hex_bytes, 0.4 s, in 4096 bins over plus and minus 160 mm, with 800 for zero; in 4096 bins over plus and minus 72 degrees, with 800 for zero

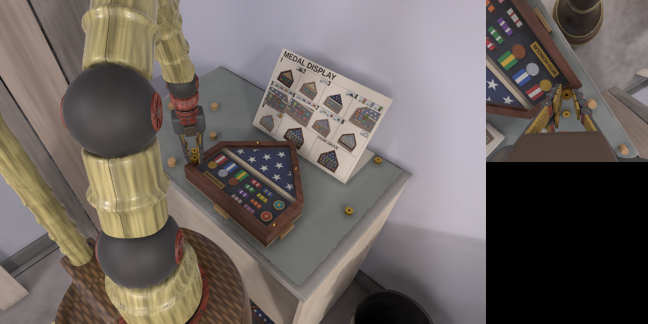R -159 803 754, 0 100 0, -97 0 -22, 23. Base. Camera 909, 0 74 67, 100 0 0

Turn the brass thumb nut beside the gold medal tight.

8037FC7FF800800800B70800800800
